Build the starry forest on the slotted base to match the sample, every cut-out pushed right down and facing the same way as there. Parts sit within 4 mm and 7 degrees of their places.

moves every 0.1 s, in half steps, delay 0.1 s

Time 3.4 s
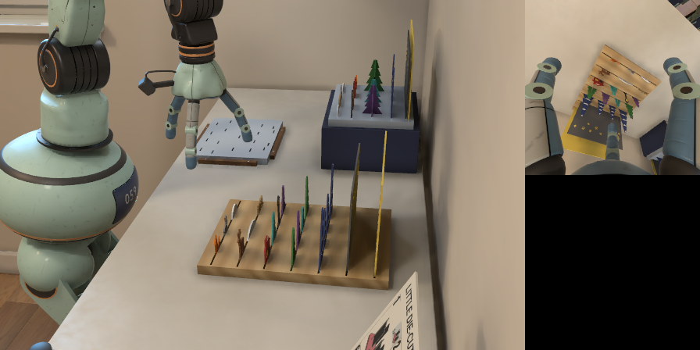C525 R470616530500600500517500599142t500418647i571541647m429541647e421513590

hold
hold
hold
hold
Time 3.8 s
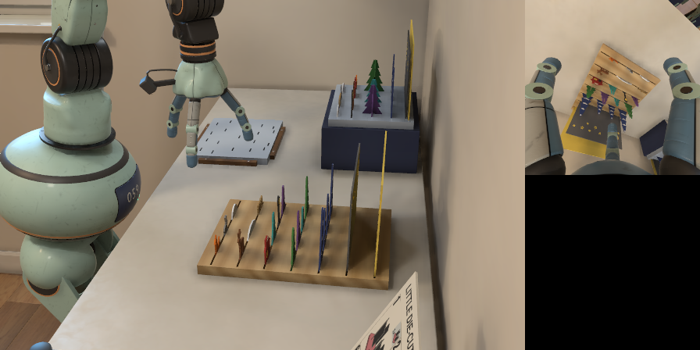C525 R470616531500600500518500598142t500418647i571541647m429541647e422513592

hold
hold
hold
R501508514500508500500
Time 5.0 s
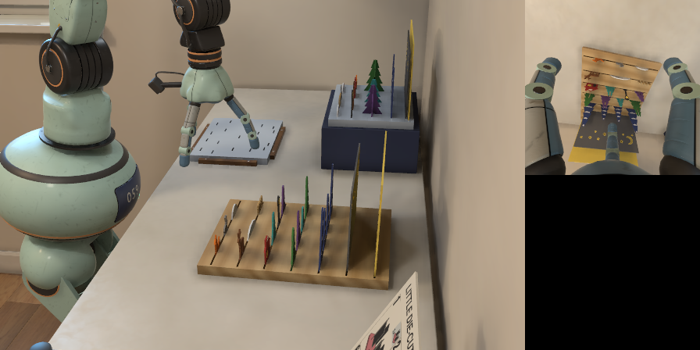C525 R472624546500600500552500585142t500418647i571541647m429541647e421512597

R504542532502520501500
R504538522502512501500
R502530510500504500500
R500516503
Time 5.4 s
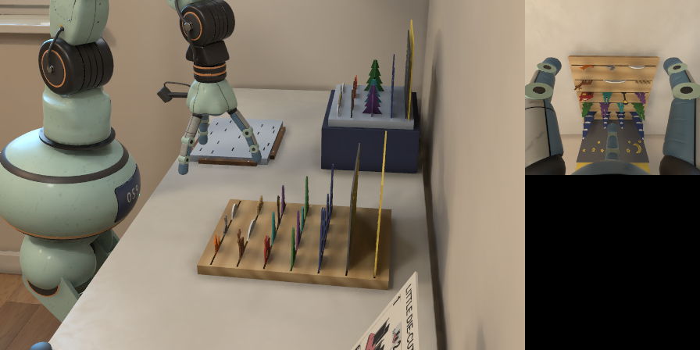C525 R473632553499600500565500576142t500418647i571541647m429541647e423513596

hold
R500500500
hold
R503498500t500505500i495497500m505497500
R509486502500504500500t500512500i490494500m510494500
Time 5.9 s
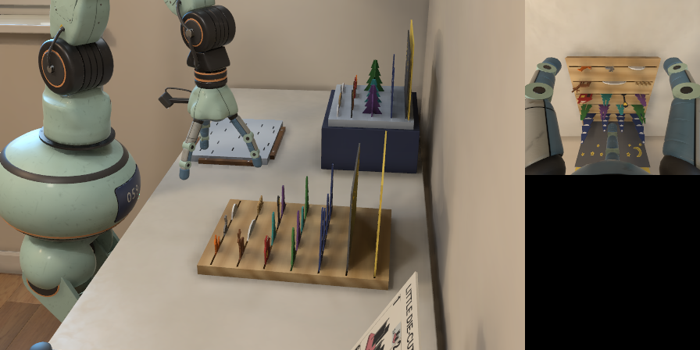C525 R473634553500600500565500576142t500418647i571541647m429541647e424513595

R520474504500508500500t500511500i490494500m510494500
R542478510500514500500t500509499i491495499m509495499
R563488515501524498500t500506500i491495500m509495500
R569498518501530498500t500505500i490495500m510495500
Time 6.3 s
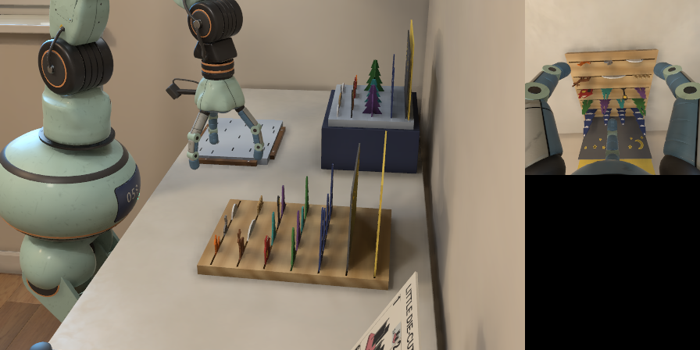C525 R478630554500600500570500572120t500431647i559534647m441534647e425513596

R568504516500534500500t500506500i490494500m510494500
R563504515500536500500t500507500i490494500m510494500
R562504514501538498500t500508500i490494500m510494500
R558504513501536498500t500508500i490494500m510494500
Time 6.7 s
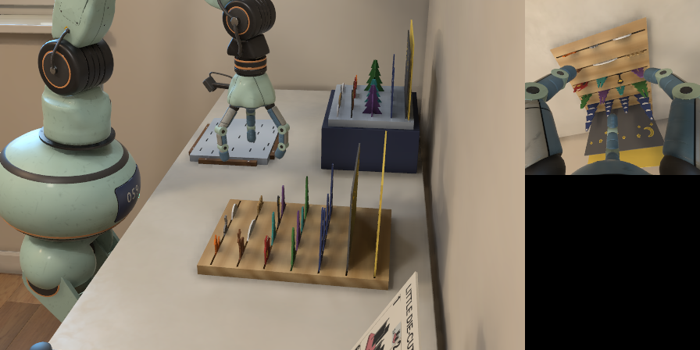C525 R493630558499600500586501552097t500439647i547527647m453527647e433517594

R555502513500536500500t500508500i490494500m510494500
R556502512498536499500t500509500i490494500m510494500
R558504513500536497500t500509500i489494500m511494500
R560504513501536498500t500511500i489494500m511494500
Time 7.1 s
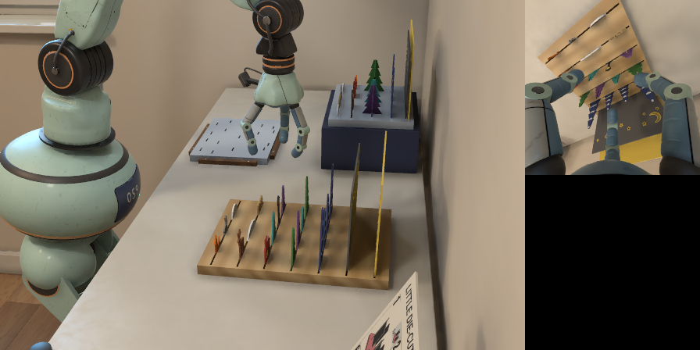C525 R505631560499600500597501526071t500450647i535520647m465520647e441521593

R562502514501536498500t500512500i489494500m511494500
R566506515500536500500t500512500i489494500m511494500
R569512515498536499500t500512500i495497500m505497500
R566522515500530497500t500513500i496497500m504497500
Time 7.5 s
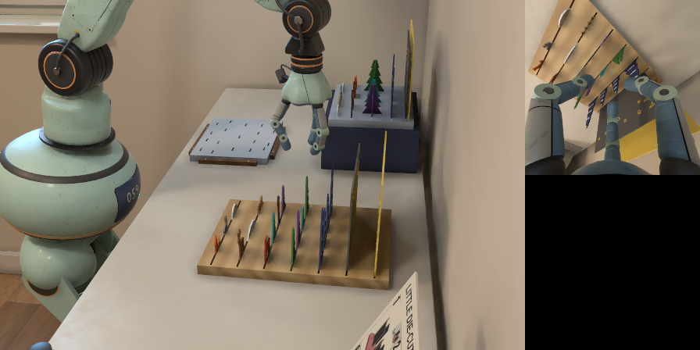C525 R519632563499600500600501499042t500464647i522513647m478513647e449526592

R556528514501520498500t500512500
R535530509501512498500t500505498i490494496m510494496
R517530504t500504500i499500500m501500500
R504518501i501501500m499501500
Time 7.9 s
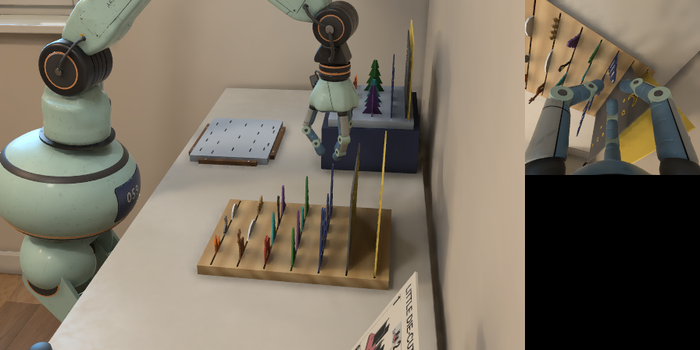C525 R531638566499600500598501481023t500478646i516509646m484509646e459534591

hold
R500500500
hold
R500502500
R499512502
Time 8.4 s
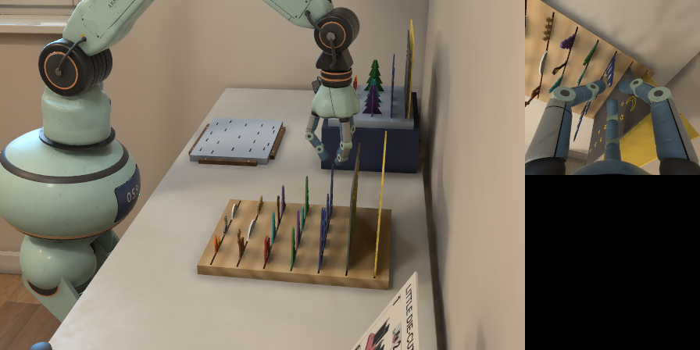C525 R532640566500600500598500481024t500480647i517510646m483510646e460535591

R499524502499500502500
R497536503
R497542503
R497546500
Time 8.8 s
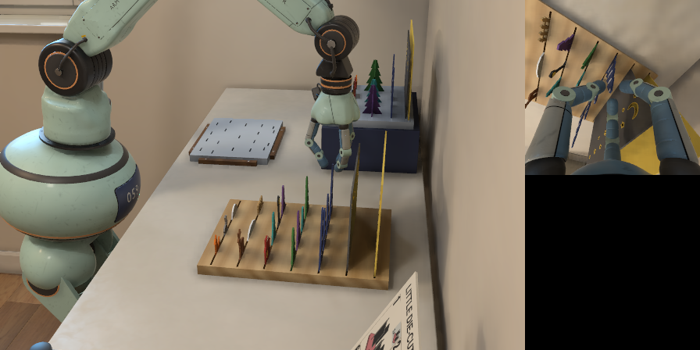C525 R531645567500600500598500481024t500480647i517510646m483510646e461537591

R498544499
R501534498
R500522500
R500510500
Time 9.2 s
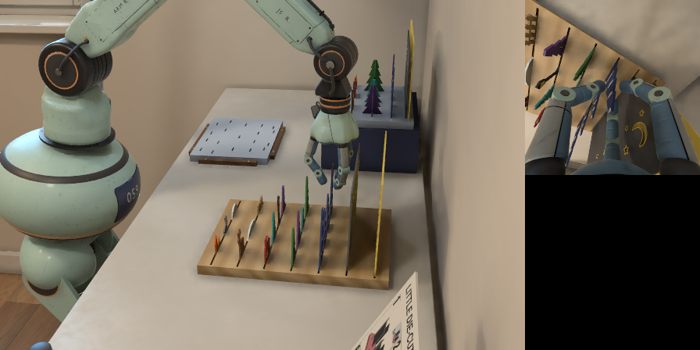C525 R531654567500600500598500481024t500480647i517510646m483510646e465540589

R500504500
hold
hold
Rt500506500i496498500m504498500
hold
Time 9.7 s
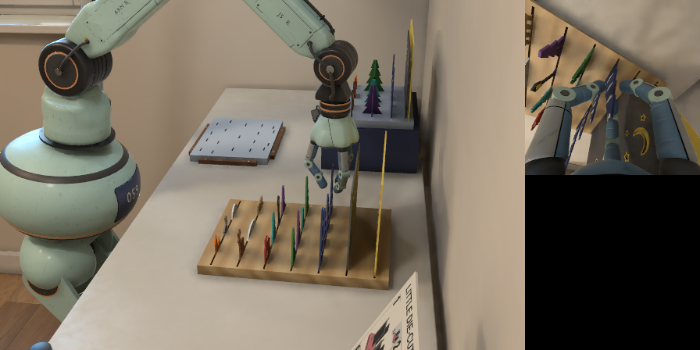C525 R531655567500600500598500481023t500481647i517510646m483510646e465541589

Rt500506500i496498500m504498500
Rt500506500i496498500m504498500
Rt500506500i496498500m504498500
Rt500506500i496497500m504497500
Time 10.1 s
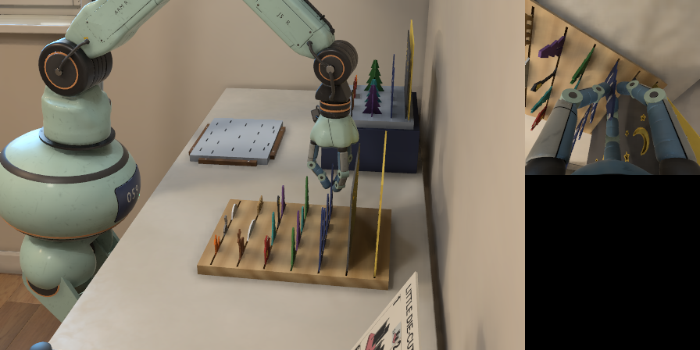C525 R531655567500600500598500481010t500489647i512507647m488507647e465541589

Rt500501499i496497500m504497500
Ri495497500m500499500
R500498500i495496499m499500499
R500492500t500507497i494496496m506496496
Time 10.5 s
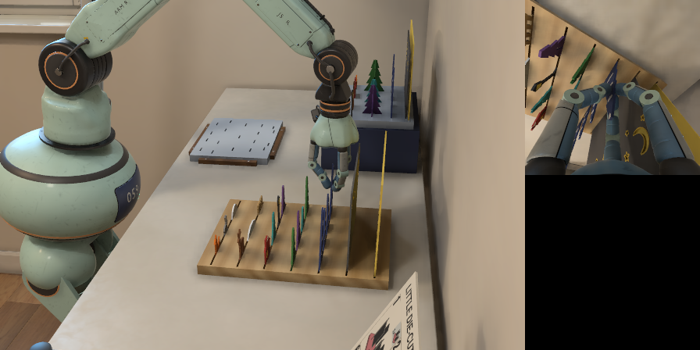C525 R531655567500600500598500481006t500489647i508506648m490506647e465541589

R499484502t500517491i484490488m519489488
R497478500t500524485i476484479m527484480
R500476500t500526483i475482477m527482478
R500478500t500525484i474483476m526483477
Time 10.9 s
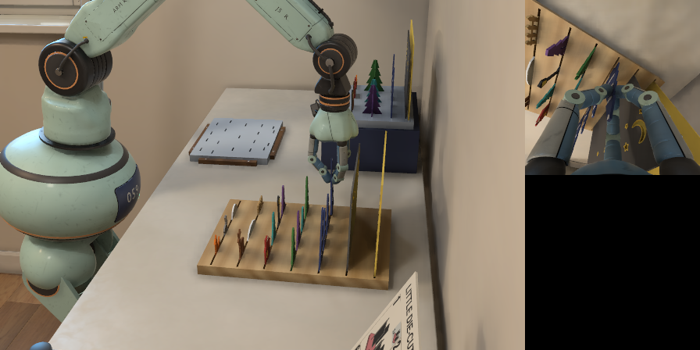C525 R531651567500600500598500481000t500492646i505505645m495505645e464539590

R500484500t500524484
R500492500
hold
hold
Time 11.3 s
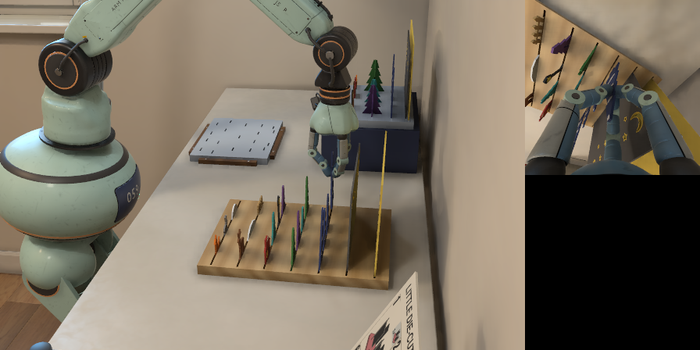C525 R531649567500600500598500481000t500492646i505505645m495505645e462538590

R499482507
R496466517
R486464541
R479472564
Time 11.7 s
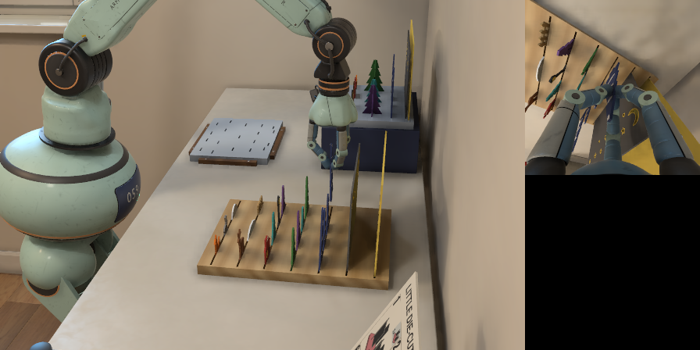C525 R530644570500600500598500481000t500492646i505505645m495505645e461536591

R471482586
R465492599
R465496602
R468498602
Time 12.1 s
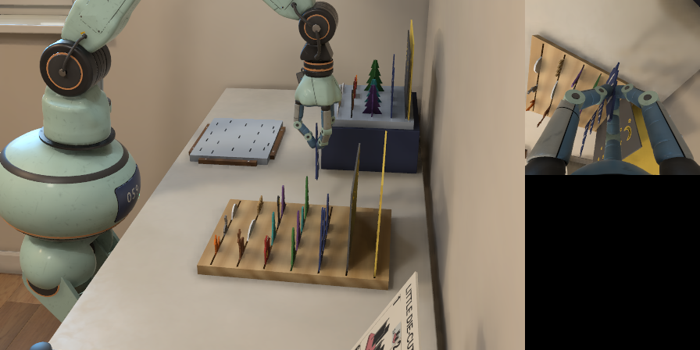C525 R524641589500600499598500481000t500492646i505505645m495505645e454529600

R468500604
R467500606
R465498605500500503500
R468494602
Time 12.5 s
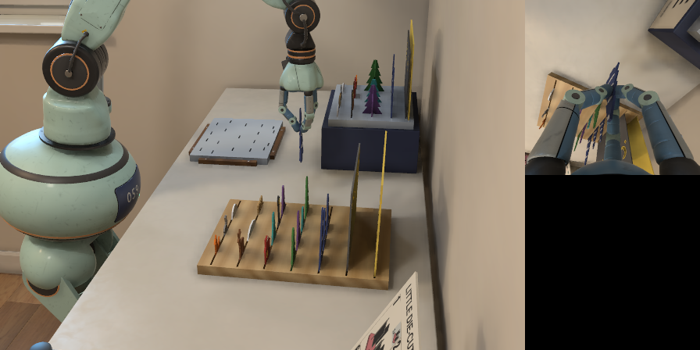C525 R516641612500600499598500481000t500492646i505505645m495505645e449524609

R465492605
R464492603
R465494607
R468498607
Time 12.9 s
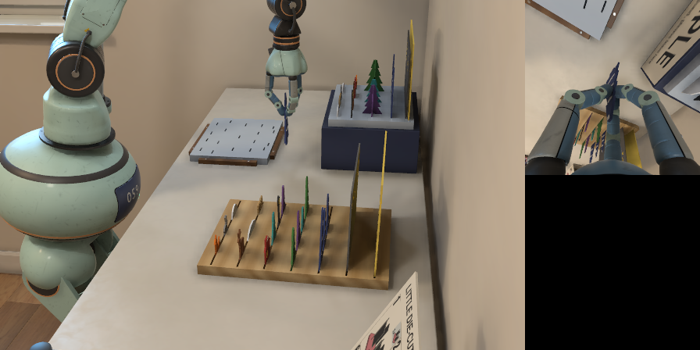C525 R509639635499600498598500481000t500492646i505505645m495505645e445522616

R468498604
R466498603502500501500
R466498603
R464498603
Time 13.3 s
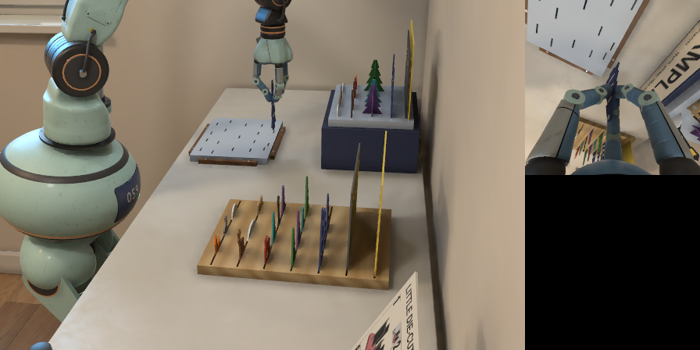C525 R502639658499600498598501481000t500492646i505505645m495505645e443521625

R466498600
R470502593502500501500
R477518575
R484532555
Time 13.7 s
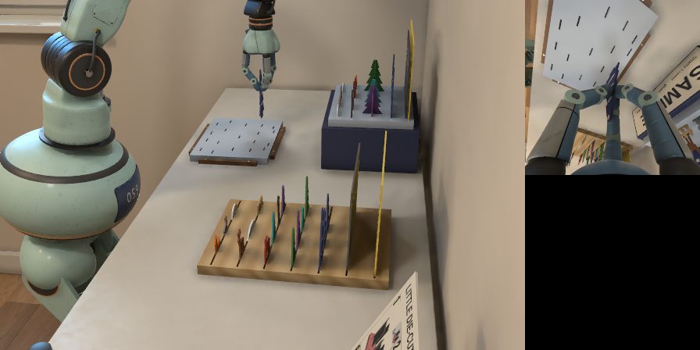C525 R494639679499600498598501481000t500492646i505505645m495505645e443523634

R494536529
R498532509
R500520500
hold
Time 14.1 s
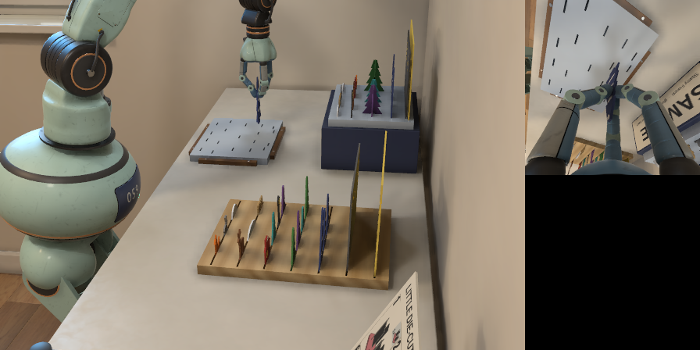C525 R493646685498600499598502481000t500492646i505505645m495505645e445527640

hold
hold
R498510499
R498522499
R497524500
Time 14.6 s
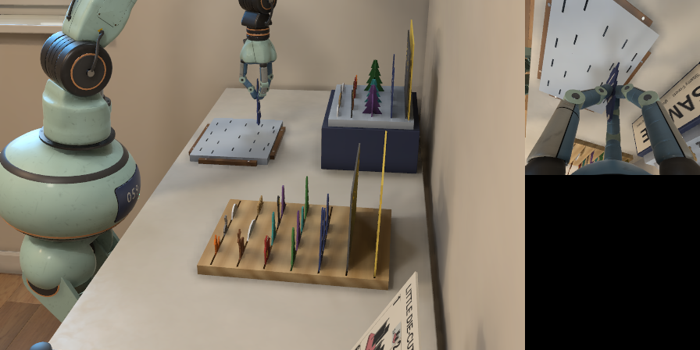C525 R493647685498600499598502481000t500492646i505505645m495505645e446528640

R497520500
hold
hold
R500500500
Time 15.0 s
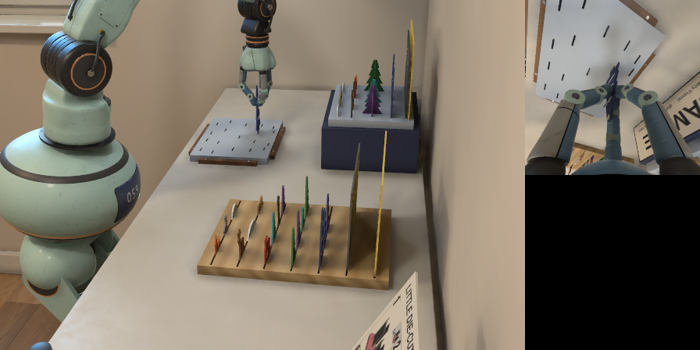C525 R492651685498600499598502481000t500492646i505505645m495505645e447529642

hold
R500502500
R500506500
R501510498
R501512498
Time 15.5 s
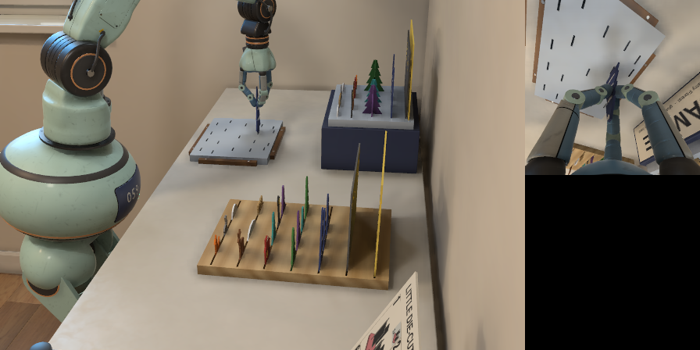C525 R492652685498600499598501481000t500492646i505505645m495505645e448530642

R500510500
R499508502499500502500
hold
hold
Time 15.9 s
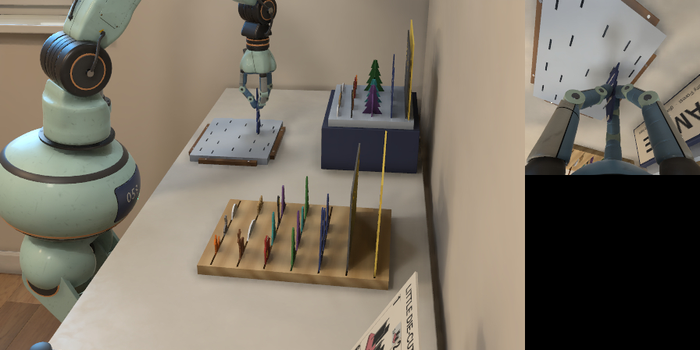C525 R493653685498600499598502481000t500492646i505505645m495505644e448530642

R500500500
R500492500
R500492500
hold
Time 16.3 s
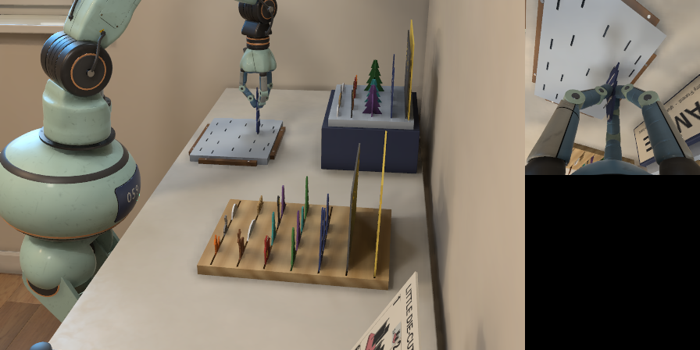C525 R493652685498600498598502481000t500492646i505505645m495505645e448530642

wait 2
R499500502
R500502503
R500504503
R500506500
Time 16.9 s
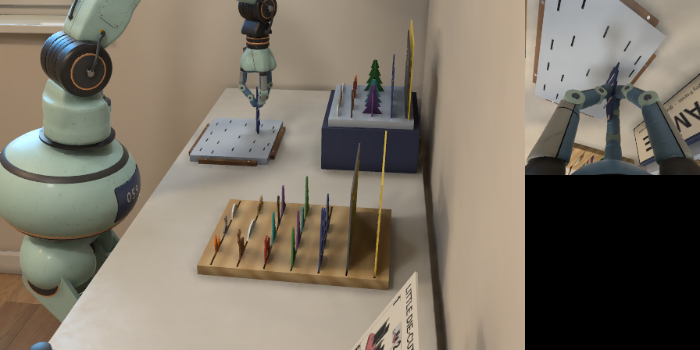C525 R493652685498600498598502481000t500492646i505505645m495505645e448530642

R500508500
R500508500
hold
hold
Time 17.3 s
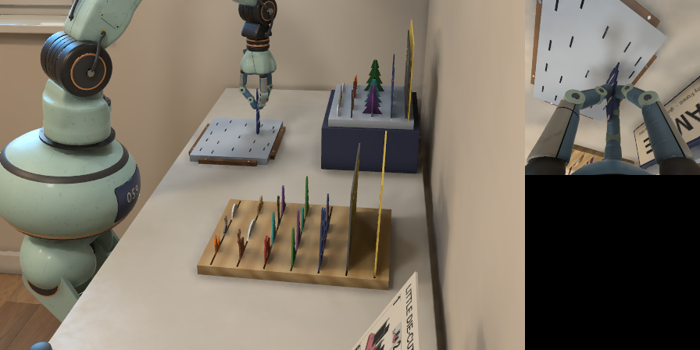C525 R493654685498600498598502481000t500492646i505505645m495505645e449531643

hold
R500506500
R500512500
R500514500
R500510500
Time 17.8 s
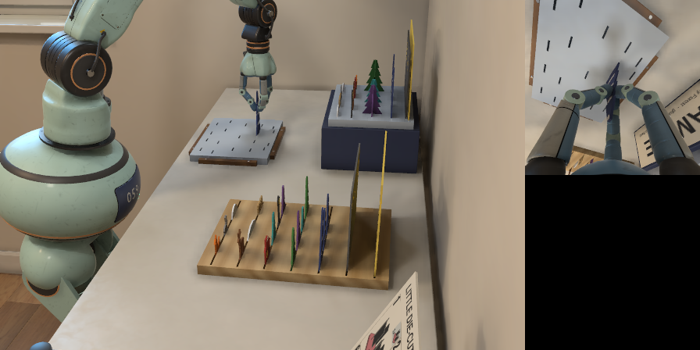C525 R493656685498600498598502481000t500492646i505505645m495505645e449531643

R498506499
hold
hold
R500504500t500519488i479487483m520487484
R500502500t500507497i492495496m507495496
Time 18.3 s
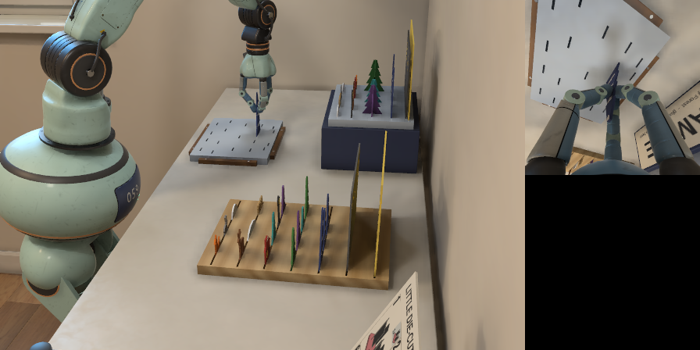C525 R492656685498600499598502481000t500492646i505505645m495505645e450532643

R502500501t500499500i501500500m499500500
R502496501t500497500i503501500m498501500
R502482501t500496499i504502499m496502499
R502462501t500490499i508504500m492504500
R500438500i508504501m492503502
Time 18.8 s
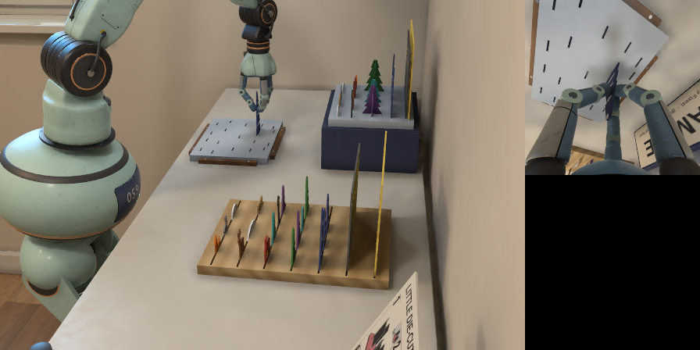C525 R493654685498600498598502481006t500488646i508506645m492507645e449531643

R501422498i507502501m493502502
R502420486t500499501i504501501
R503428469500500500500
R510442443
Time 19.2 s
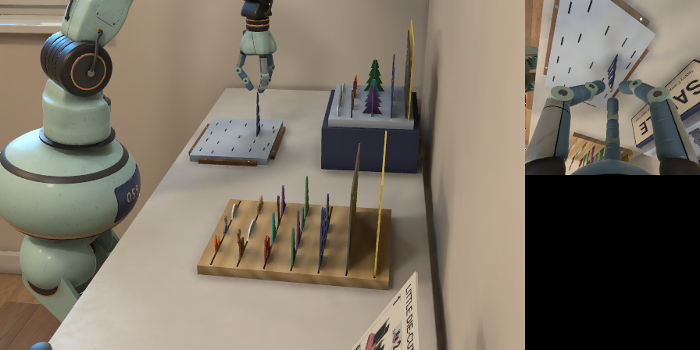C525 R493639684498600499598502481023t500480646i516510646m484509646e443525637

R517458419
R520480404m499500500
R519494395
R518500394
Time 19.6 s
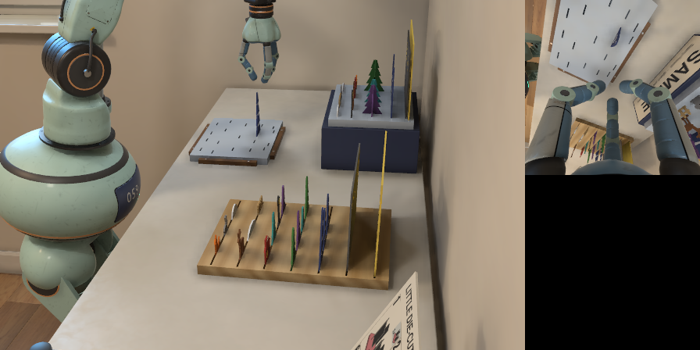C525 R496629667498600499598502481023t500480647i517510647m483510647e437519627

R518500391
R520502388
R520504388498500499500
R522502389
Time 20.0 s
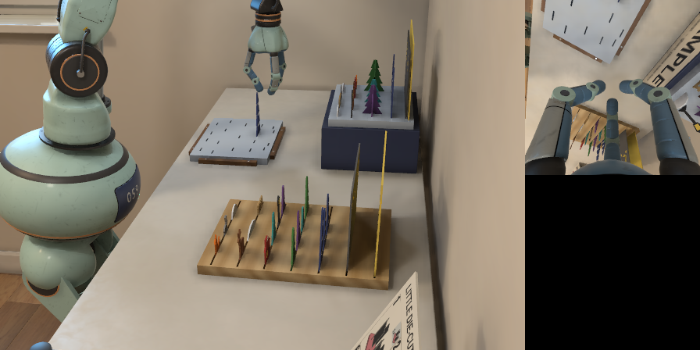C525 R500629643498600500598502481024t500480647i517510647m483510647e435516618

R522502392
R521504394
R520504391
R522502389498500499500
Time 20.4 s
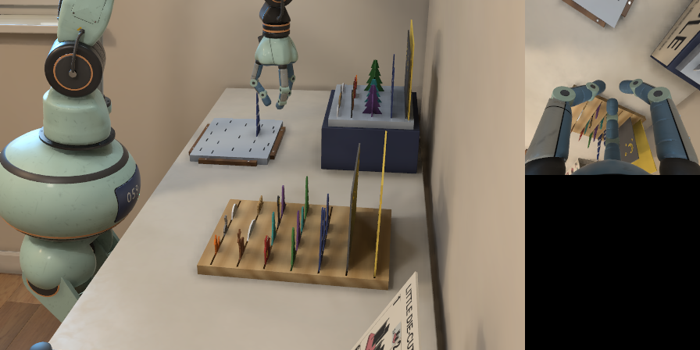C525 R504630620499600500598501481024t500480647i517510647m483510647e435516611

R522502389
R522504389
R520506391
R519508389
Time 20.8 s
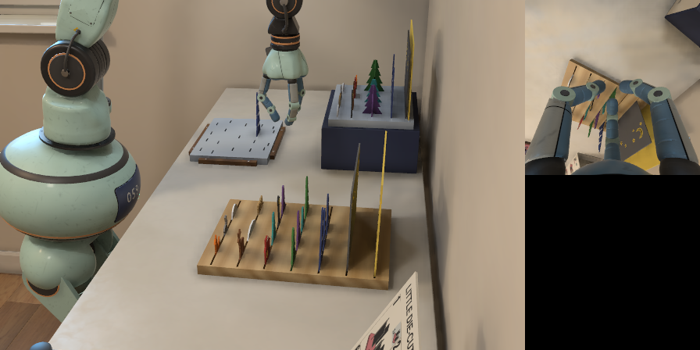C525 R509630595499600500598501481024t500480647i517510647m483510647e438518604

R519506389498500499500
R522504392
R525504392
R523504393
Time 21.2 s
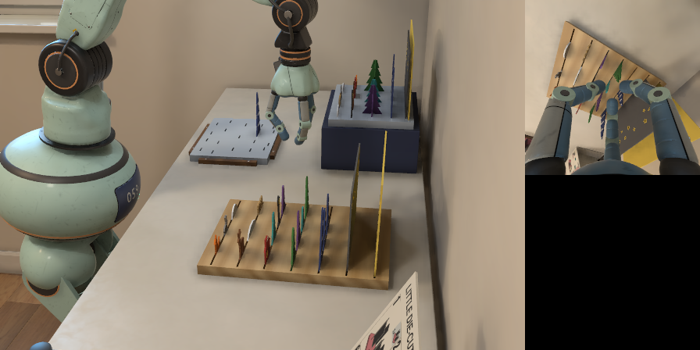C525 R513631571499600500598501481024t500480647i517510647m483510647e444522596

R523504391
R520502391
R519502392
R519502395
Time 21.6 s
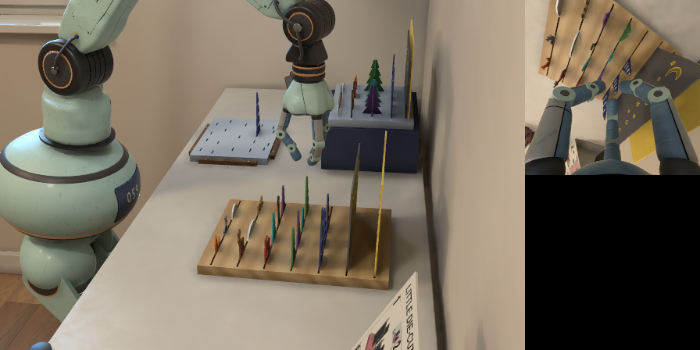C525 R518632547499600500598501481024t500480647i517510647m483510647e451529585

R520506401
R517516417
R512528437
R506532463
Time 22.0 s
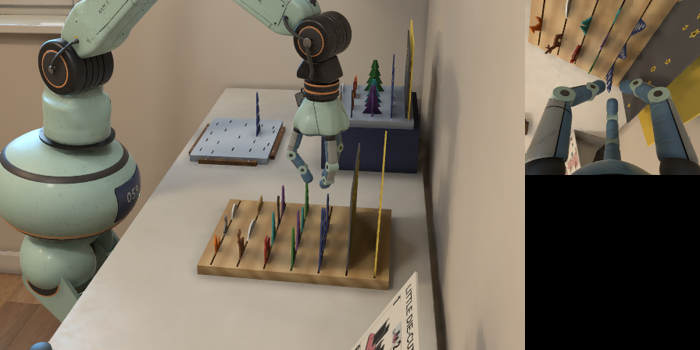C525 R521634525499600500598501481024t500480647i517510647m483510647e456540573

R504530483500500497500
R501518496
R500506500
hold
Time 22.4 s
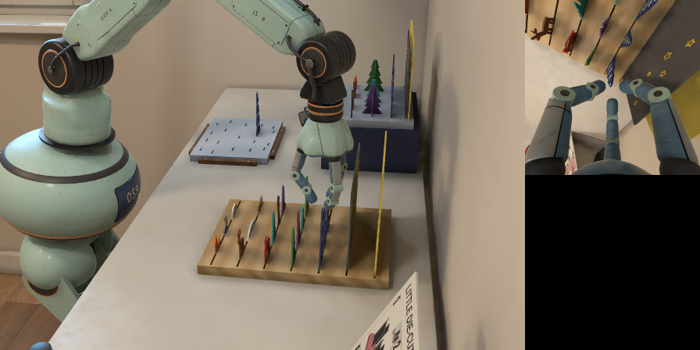C525 R522640520500600500598500481024t500480647i517510647m483510647e458544569

hold
R500512500
R501526498
R500538497499502502500
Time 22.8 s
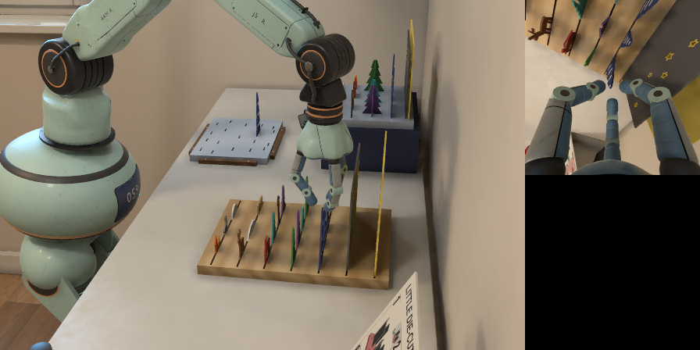C525 R522641520500600500598500481024t500480647i517510647m483510647e459545569

R498546499
R500550500
R502546501
R499538502
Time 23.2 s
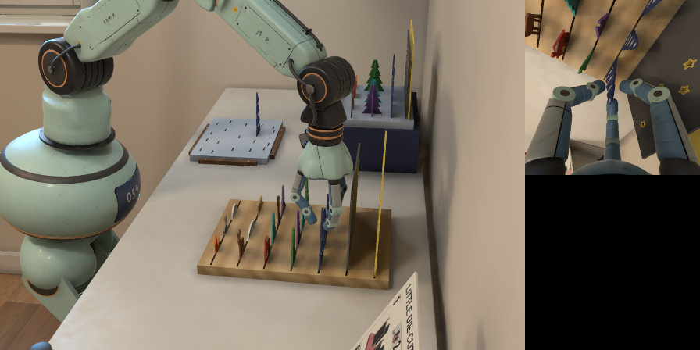C525 R522651520499600500598500480024t500480647i517510647m483510647e461548567

R500522500
R500512500
hold
hold
